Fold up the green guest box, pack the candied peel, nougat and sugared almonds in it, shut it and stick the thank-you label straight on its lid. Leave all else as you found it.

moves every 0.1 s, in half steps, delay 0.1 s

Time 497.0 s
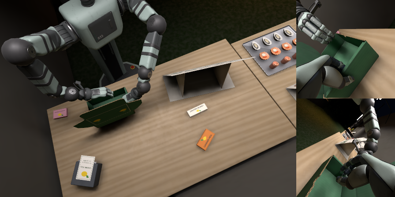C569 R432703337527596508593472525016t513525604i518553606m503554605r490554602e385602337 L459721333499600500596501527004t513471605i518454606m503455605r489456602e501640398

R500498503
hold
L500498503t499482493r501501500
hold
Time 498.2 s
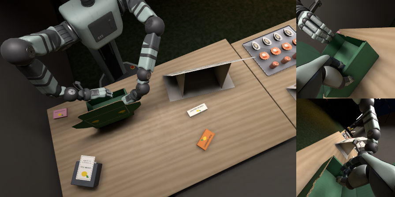C569 R431703337527596508593472525016t513525604i518553606m503554605r490554602e385602338 L459721331499600500597501526004t513471605i518454606m503455605r490455602e500641397

R518506514
R530510520
R536512525
R539512526
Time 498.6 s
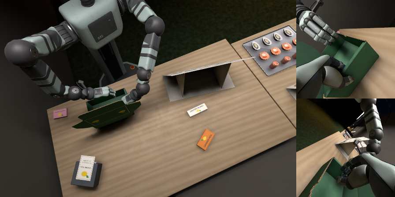C569 R436705339527596508593472525016t513525604i518553606m503554605r490554602e387603337 L459721331499600500597501526004t513471605i518454606m503455605r490455602e500641397

R538514524
R538516521
R538516521
R533514518
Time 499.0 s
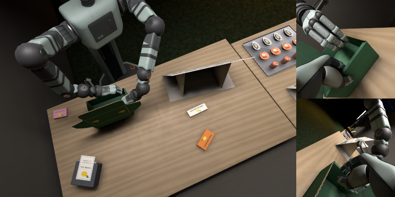C569 R443708343526596508593472524016t513525604i518553606m503554605r490554602e394606336 L459721331499600500597501526004t513471605i518454606m503455605r490455602e500641397

R522510513
R512504509
hold
hold
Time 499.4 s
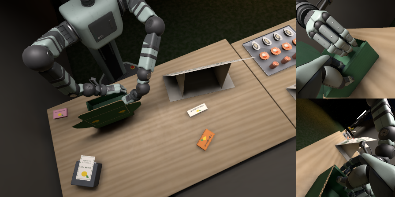C569 R448710346527596508593472524016t513525604i518553606m503554605r490554602e398608335 L459721331499600500597501526004t513471605i518454606m503455605r490455602e500641397

hold
R500500503
R500504503
R498506501
R498506501
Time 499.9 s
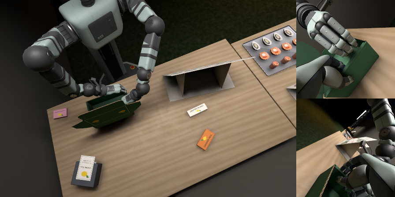C569 R448711346527596508593472525016t513525604i518553606m503554605r490554602e399608335 L459721331499600500597501526004t513471605i518454606m503455605r490455602e500641397

R500506503
R501506502
R500506503 Lt498482493i499512495m501506497
R500506503
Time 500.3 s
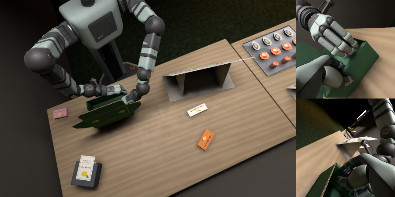C569 R448712345527596508593472525016t513525604i518553606m503554605r490554602e399610334 L459721331499600500597501526004t512471605i518454606m503455605r490455602e500641397

R500508503
R500498503
hold
hold
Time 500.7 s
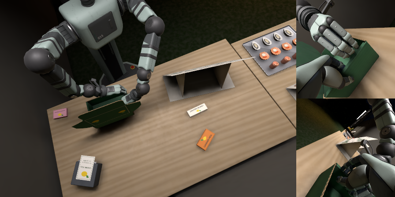C569 R448712345527596508593472524016t513525604i517553606m503554605r490554602e399610334 L459721331499600500597501526004t512471605i517454606m504455605r490455602e500641397

hold
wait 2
R500502503i500500499
R500504503
R500506503
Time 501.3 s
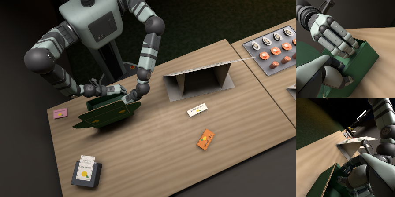C569 R448712346527596508593472525016t513525604i517554605m503554605r490554602e399610334 L459721331499600500597501526004t512471605i517454606m504455605r490455602e500641397

R500508503
R500510503
R498512501i501500501
R498514501
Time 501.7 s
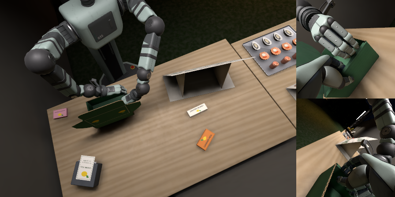C569 R448713346528596508593471524016t513525604i517553604m503554605r490554602e399611333 L459721331499600500597501526004t512471605i517454606m504455605r490455602e500641397

hold
R498516504 Lt500482493
hold
hold
R497516502498498504500
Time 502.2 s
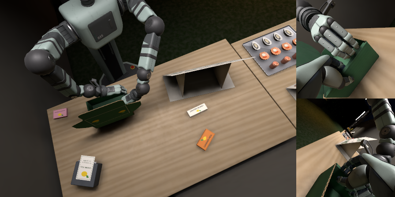C569 R449713346528596508592470524016t513525604i518553605m503554605r490554602e398611333 L459721331499600500597501526004t512471605i517454606m504455605r490455602e500641397

Ri500501501
hold
hold
Ri500501502 Lt502473488i499517492m500508496r500502499
Lt504464480i498523488m500512494r500504499
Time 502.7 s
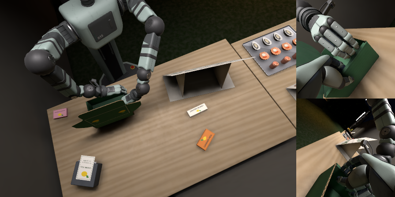C569 R449713346529595509592470525016t513525604i518553605m503554605r490554602e398611333 L459721331499600500597501526004t512471605i517454606m504455605r490455602e500641397

Lt504463479i499523487m501512493
Lt504462478i499523487m502512493
Lm503512493r501504499
Ri501500500
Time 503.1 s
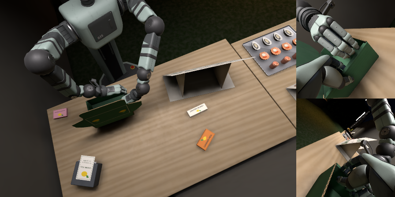C569 R449712346529595509592470525017t513525604i517554606m503554605r490554602e398611333 L459721332499600500597501526003t512471605i517455605m502456605r489457602e500641397

hold
Ri501499499 Lm498510495
Ri500499499
hold
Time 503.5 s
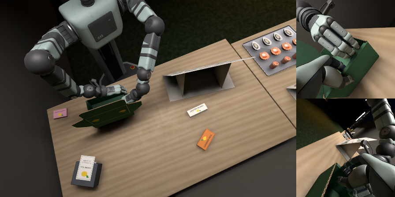C569 R449712346529595509592470525017t513525604i518554606m503554605r490554602e398611333 L459721332499600500597501526003t512471605i517455605m505456605r489457603e500641397

Ri500499500 Lm501511494r501505498
hold
hold
hold
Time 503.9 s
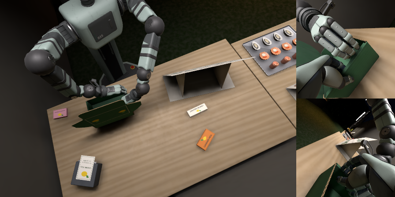C569 R449713346529595509592470525017t513525604i518554605m503554605r490554602e398612333 L458721332499600500597501526003t512471605i517455605m504456605r490457603e500641397

R494506502
R490494500
R484480499i500498500
R479464496i500499500
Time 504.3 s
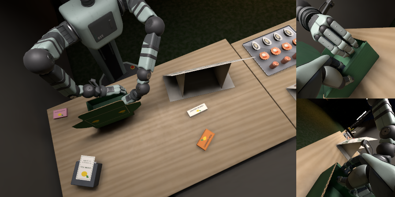C569 R447712345527596508593472525016t513525604i518554605m503554605r490554602e398610334 L459721331499600500597501526003t512471605i517455605m504456605r490457603e500641397

R473464488496500508500
R472474483494498515500
R473484478493494520500
R474488475492494523500
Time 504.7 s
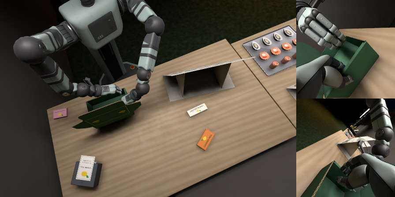C569 R441706342520598506594479527016t513525604i518553605m503554605r490554602e395602339 L458721331499600500597501526003t512471605i517455605m504456605r490457603e500641397

R476490478493496520500
R481492484494496515500
R490496493
R497498500500500503500
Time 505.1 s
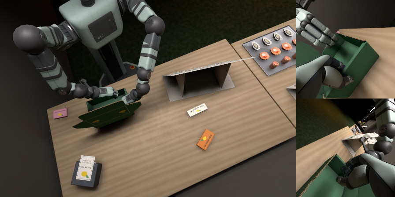C569 R436704337507600501595493531016t513525604i518553605m503554605r490554602e398596345 L459721331499600500597501526003t512471605i517455605m504456605r490457603e500641397

R500500503
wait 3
Lt502479492i499512495m500506497r500503499
Lt500501500i500501500m500501500r500501500
Li500499500m500499500r500499500
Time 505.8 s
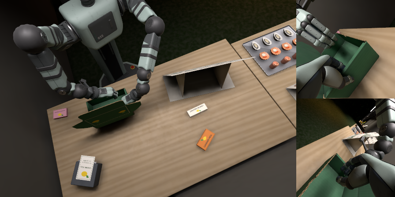C569 R436704337507600502595493531016t513525604i518553605m503554605r490554602e398596346 L459721331499600500597501526004t512472605i516455605m504456605r489457603e500641397

hold
Lt500499500i500499500m500499500r500498500
Lt500500499i500499500m500498500r500498500
Lt500504499i500495499m500494499r500495500
Lt500506499i501491499m500490499r500490500
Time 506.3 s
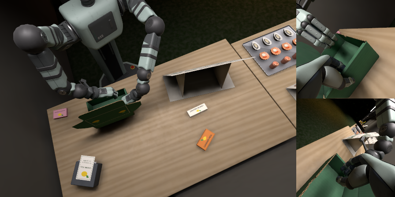C569 R436704337507600502595493531016t513525604i518553605m503554605r490554602e398596346 L459721331499600500597501526009t512474605i517453606m504453606r489455603e500641397

Lt500508500i501489500m500488500r500486500
Lt500507500i501490500m499490500r500490499
Lt500504500r500492499
Lt500501500i500497500m499497500
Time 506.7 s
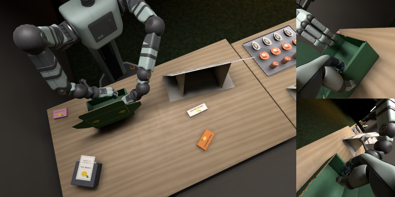C569 R436704337507600502595493531016t513525604i518553605m503554605r490554602e398596346 L459721331499600500597501526028t512482604i518441605m504441605r489442602e500641397

hold
hold
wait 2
L500488503
L501468504
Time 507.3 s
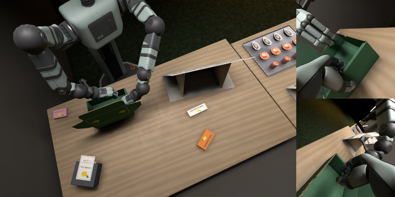C569 R436704337507600502595493531016t513525604i518553605m503554605r490554602e398596346 L459721331499600500597501526031t512482604i518439605m503439605r489439602e500641397

L508452511
L518444527
L531446544
L542458559
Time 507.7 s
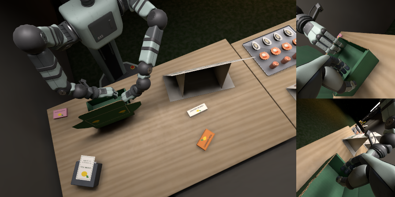C569 R436704337507600502595493531016t513525604i518553605m503554605r490554602e398596346 L461711335499600500597501526031t512482604i518439605m503439605r489439602e503634400

L548472567498496501500
L549484566498490501500
L548490561498482504500e559494566
L549494556498476504500
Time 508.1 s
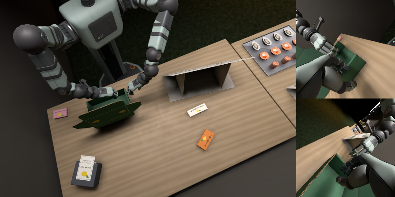C569 R436704337507600502595493531016t513525604i518553605m503554605r490554602e398596345 L471705348498600498595502531031t512482604i518439605m503439605r489439602e514626412

L548498551495474504500
L546496551495472504500
L546496551495472504500
L546496551495470504500
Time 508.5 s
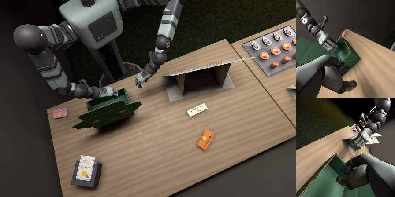C569 R436704337507600502595493531016t513525604i518553605m503554605r490554602e398596345 L481705358496600494587506549031t512482604i518439605m503439605r489439602e526626428

L546496551496470505500e534514582
L547496552496472505500
L547498552495472504500
L544498552495472504500
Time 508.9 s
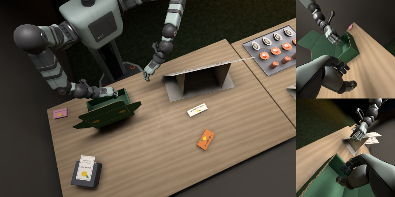C569 R436704337507600502595493531016t513525604i518553605m503554605r490554602e398596346 L491704369494599490574511566031t512482604i518439605m503439605r489439602e533628446

L544498552495472504500
L544498549495472504500
L544498549495470504500
L543500550497470502500
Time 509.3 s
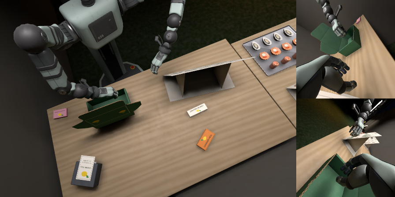C569 R436704337507600502595493531016t513525604i518553605m503554605r490554602e398596345 L501704379494599485558516580031t512482604i518439605m503439605r489439602e536631465

L543500550495472504500
L544498549495472504500
L546500551496472505500
L546500551495472504500
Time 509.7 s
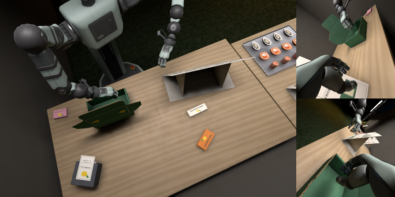C569 R436704337507600502595493531016t513525604i518553605m503554605r490554602e398596345 L511704390495598480539520590031t512482604i518439605m503439605r489439602e533638484

L546500551495472504500
L546498551497470502500
L541498544497474502500
L531498534497480502500
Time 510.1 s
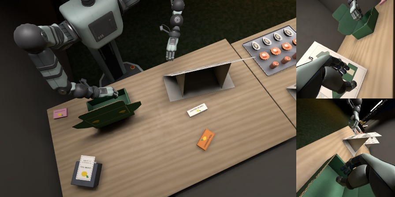C569 R436704337507600502595493531016t513525604i518553605m503554605r490554602e398596345 L521704400497597476518524595031t512482604i518439605m503439605r489439602e526650502

L520498523498486501500
L507498510
hold
hold
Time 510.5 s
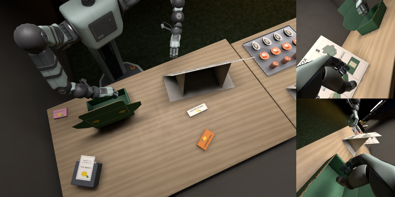C569 R437704337507600502595493531016t513525604i518553605m503554605r490554602e398596345 L525704404498597474510526596031t512482604i518439605m503439605r489439602e521656508

hold
hold
L494498499
hold
hold
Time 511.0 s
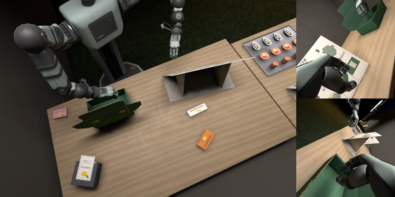C569 R436704337507600502595493531016t513525604i518553605m503554605r490554602e398596345 L525704404498597474510526596031t512482604i518439605m503439605r489439602e521656508

hold
L498496501e503488498
L498490501
R497502500e510498487 L497482500e503480498
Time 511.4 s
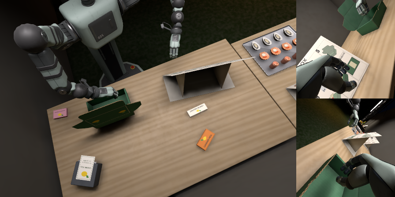C569 R436704337507600502595493531016t513525604i518553605m503554605r490554602e398596345 L525704404498597474510526596031t512482604i518439605m503439605r489439602e521655508

Re513498480 L497474500e503472498
Re512494476 L497468500e502464499
Re509494476 L498466501e502462499
Re509494476 L498460501e502460499
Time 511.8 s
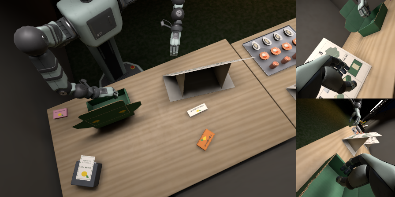C569 R436704337507600502595493531016t513525604i518553605m503554605r490554602e400595342 L525698404498597474510526596031t512482604i518439605m503439605r489439602e522650508

Re509494476 L497460502e502460499
R498498501e509496476 L496462501e502460499
Re507496480 L497466500e503462498
Re505498484 L498470501e503468498
